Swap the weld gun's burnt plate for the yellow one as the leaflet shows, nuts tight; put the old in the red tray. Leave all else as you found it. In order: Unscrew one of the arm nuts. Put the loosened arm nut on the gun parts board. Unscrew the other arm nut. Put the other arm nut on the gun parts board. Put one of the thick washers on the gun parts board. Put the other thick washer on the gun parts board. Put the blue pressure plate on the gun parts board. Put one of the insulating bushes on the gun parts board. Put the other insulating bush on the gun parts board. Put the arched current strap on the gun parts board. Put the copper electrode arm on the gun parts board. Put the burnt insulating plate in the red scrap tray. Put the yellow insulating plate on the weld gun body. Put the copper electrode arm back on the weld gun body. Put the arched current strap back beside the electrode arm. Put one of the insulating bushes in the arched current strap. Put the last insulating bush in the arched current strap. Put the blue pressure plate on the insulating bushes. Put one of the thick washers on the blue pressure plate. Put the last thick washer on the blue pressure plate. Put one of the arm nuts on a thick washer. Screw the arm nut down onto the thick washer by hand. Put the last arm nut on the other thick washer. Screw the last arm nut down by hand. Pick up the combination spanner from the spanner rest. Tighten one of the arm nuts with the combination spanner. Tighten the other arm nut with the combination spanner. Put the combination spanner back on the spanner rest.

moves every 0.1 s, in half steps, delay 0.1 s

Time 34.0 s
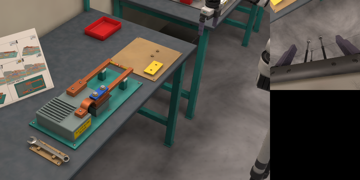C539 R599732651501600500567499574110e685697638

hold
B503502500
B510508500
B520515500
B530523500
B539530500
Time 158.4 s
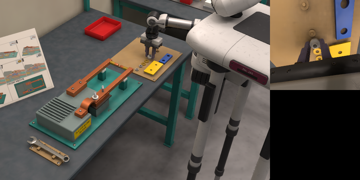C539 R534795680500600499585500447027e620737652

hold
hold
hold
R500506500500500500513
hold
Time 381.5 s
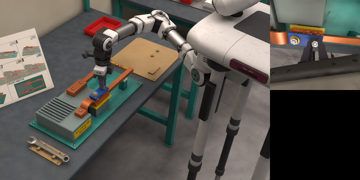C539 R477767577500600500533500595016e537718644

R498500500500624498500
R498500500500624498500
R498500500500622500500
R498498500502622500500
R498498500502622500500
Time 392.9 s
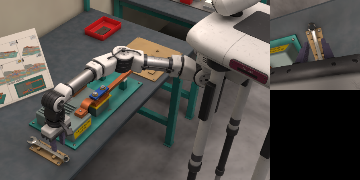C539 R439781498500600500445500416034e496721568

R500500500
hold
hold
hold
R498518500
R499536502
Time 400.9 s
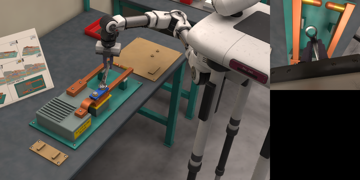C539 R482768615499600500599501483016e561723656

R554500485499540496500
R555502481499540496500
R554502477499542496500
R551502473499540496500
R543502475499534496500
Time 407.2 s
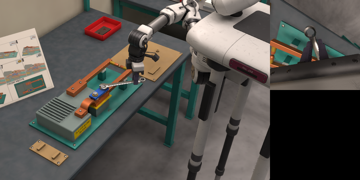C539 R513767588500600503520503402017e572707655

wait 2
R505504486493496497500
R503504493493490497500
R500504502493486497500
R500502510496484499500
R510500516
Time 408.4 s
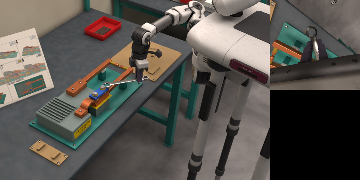C539 R517767593501600500530500405016e580711657

R478480443500510500500
R471494429500512502500
R475502438500510502500
R484500457499506502500
R493500479498504500500
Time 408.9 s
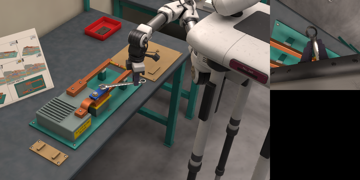C539 R513763580501600501523501403016e566703652

hold
hold
hold
R498510500
R496522501500500502500
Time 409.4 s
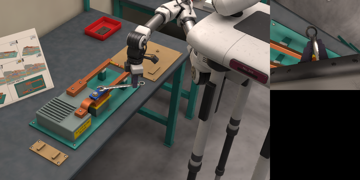C539 R512763578501600500521500402016e564702651

R491524498
R486516493
R481508490
R479502489
R479498491
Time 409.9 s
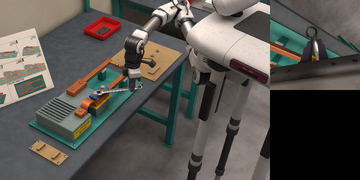C539 R509768576500600500522500402016e560703651

R484498492
R490500494
hold
hold
R499500486500510502500e489502496
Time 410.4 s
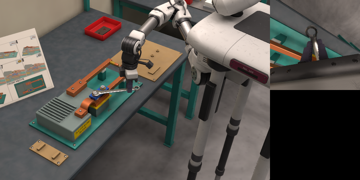C539 R506768575500600500521500402016e556703649

R501498471500522502500e471510492
R502498458498532500500e460514487
R501500451498538500500e455506482
R497500445499540502500e445514478
R495500444499540502500e444510472
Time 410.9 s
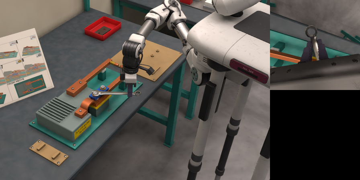C539 R507768566500600500498500400016e549704647

R491500445498540500500e449496467
R487500446498540500500e452486464
R483500446498540500500e447506465
R480500449499540502500e447512465
R476500450499540502500e454500464
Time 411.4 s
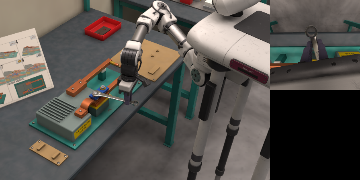C539 R505768553500600500463501407016e536704639

R472498451499540502500e460490460
R468498452498542500500e454510462
R467500454498542500500e454518464
R463500457499540502500e462508462
R459498458499540502500
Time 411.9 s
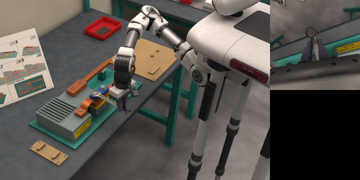C539 R499768542501600501433501426016e524706629

R456498461499542502500
R454498464499542502500
R451498468499540502500
R448498471497540503500
R446498474497542505500
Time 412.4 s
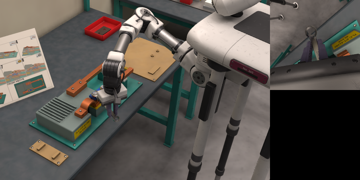C539 R489768533501600501412501453016e517703619

R444498478499542504500
R442498481499542504500
R441496485499542504500
R448496490499536504500
R453496495499530504500
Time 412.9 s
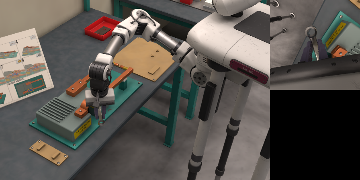C539 R477768529501600500401501486017e513702611

R458496496499526504500
R460496497499526504500
R463496499499524504500
R465496500499522504500
R474496502
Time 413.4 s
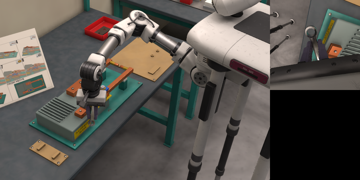C539 R470768528502600501400502506017e511701608

hold
R476496502497506507500
hold
hold
R484498500499500506500
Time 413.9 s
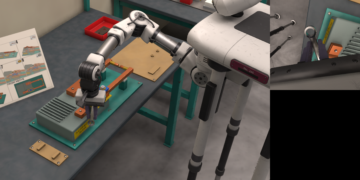C539 R469768528503600500400502508017e510701607

R492498500499492506500e499506506
R502498500499486506500e502504510
R512498497499486504500
R515498486499490502500
R516496474
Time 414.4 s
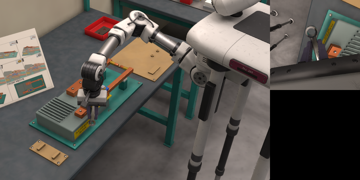C539 R471768528500600500400500499016e511702608

R512488471
R513478478502496500500
R527476502502480500500
R550480527502462500500e514514540
R569488549500444500500e520538567
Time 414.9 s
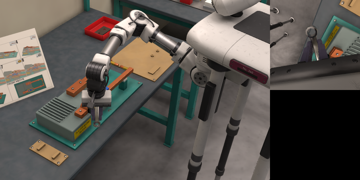C539 R476764524500600500401500489016e510700606

R582498559500432498500e528538576
R587502564501426498500e538528575
R589502561502426500500
R589502561502428500500
R581502557502432500500e550514562
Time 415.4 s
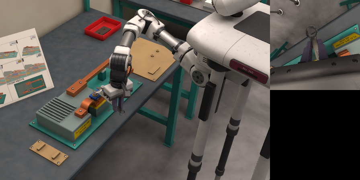C539 R497763539499600499425499434016e519708625

R564502544501446498500e542506546
R542500529501464498500
R520500514501482498500
R507500504
hold
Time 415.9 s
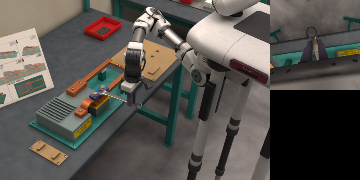C539 R509763547500600500452500412016e528711635

hold
R498510500500500502500
R496520501
R490518502
R484510504
R481504505
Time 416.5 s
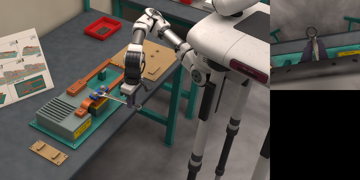C539 R508766547500600500452500412016e527712635

R479500505
R479500505
R482500504
R490500502
R496498501
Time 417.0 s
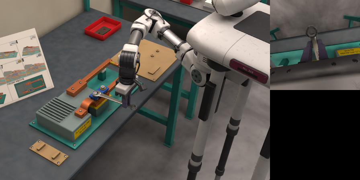C539 R503767548500600500452500412016e527713635

hold
hold
R495498495500506502500
R491498488500512502500
R488498482500516502500
R485498481500518502500
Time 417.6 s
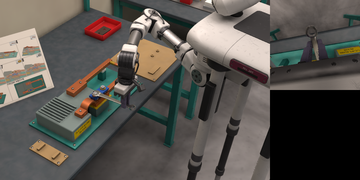C539 R502767547500600500449500414016e526712634

R482498477497518503500
R481498474495516503500
R481498474495512503500
R481498474493508506504
hold
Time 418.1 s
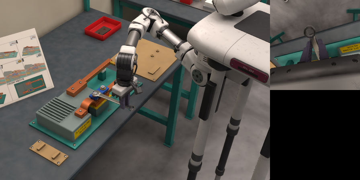C539 R502767547502600504440504420018e524709631

hold
R482498476491502504504
hold
R484498475491504506504
hold
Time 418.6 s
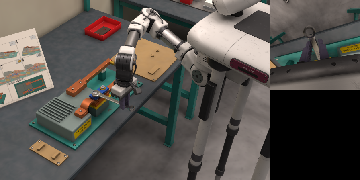C539 R502767547503600504440505420020e524710631

hold
R484498477491500506500
R487498480491498506500
R488498482491496506500
R490498486491496504500
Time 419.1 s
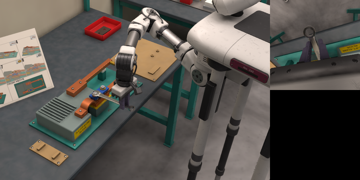C539 R502767547502600503441504420020e524710631

R491498490493494504500
R494498491495494503504
R494498493495494503500
R495498497495494503504
R498498499497494503500
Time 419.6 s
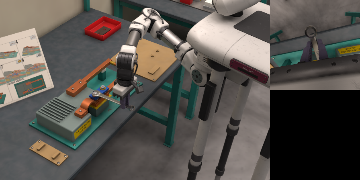C539 R502767547501600502446502416017e525711633

R499500502499494502500
R501500504499494502500e504512509
R503500505499494502504
R515498503
R526498498500498500500
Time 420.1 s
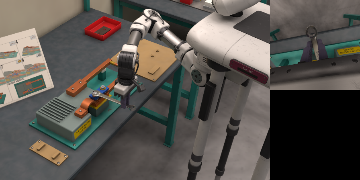C539 R503767548500600500450500413016e526713635

R532490495
R523482493
R496476482
R464476468
R433482452500502500500
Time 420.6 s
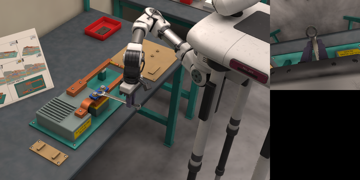C539 R507764546500600500451500413016e527711634

R419492443
R411496439500502502500e445500431
R409498437500502502500
R409498437499504502500
R409498437
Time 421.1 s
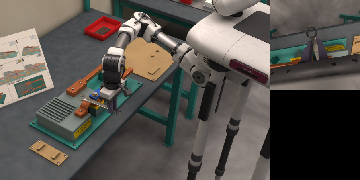C539 R487762532501600500450501414016e513709618

R409498437499502504500
R409498437500502502500
R409498437500504502500
R409498437
R409498437499502504500
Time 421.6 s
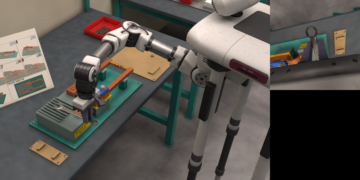C539 R464762516501600500447501415016e503710597

R410500439499502504500
R414512442499504504500
R424532448
R449564467500502502500
R474592486
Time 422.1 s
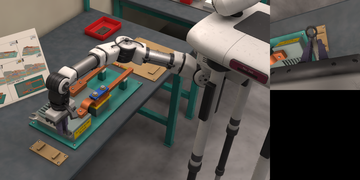C539 R442765501500600500445500416016e498714572

R491608498
R498604500
R498582500
R500558500
R500540500
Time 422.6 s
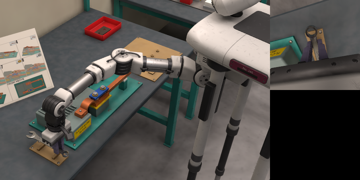C539 R439789499500600500445500416016e496726569

R500530500
R500516500
hold
hold
hold
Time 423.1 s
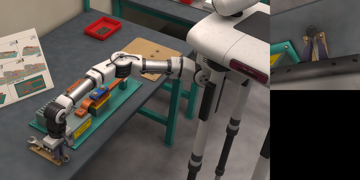C539 R439795499500600500445500416016e495729570

R500502500500500500520
hold
hold
R500500500
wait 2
R500492500
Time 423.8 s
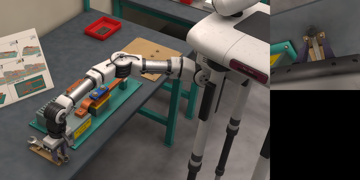C539 R439796499500600500445500416036e495729570

R500480500
R500464500500500500534
R500448500
R500432500
R502418500
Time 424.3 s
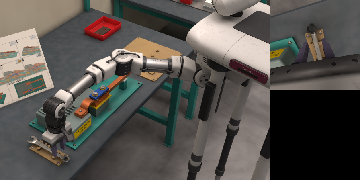C539 R439787499500600500445500416045e496726570

R502408500
R502402500
R502404500
R502406500
R502422500
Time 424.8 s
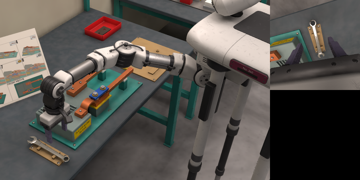C539 R439763499499600500445500416070e497715568

R502444500
R500468500
hold
hold
R500500500
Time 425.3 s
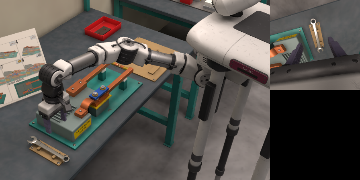C539 R439753499500600500445500416070e499709565

hold
hold
hold
hold
hold
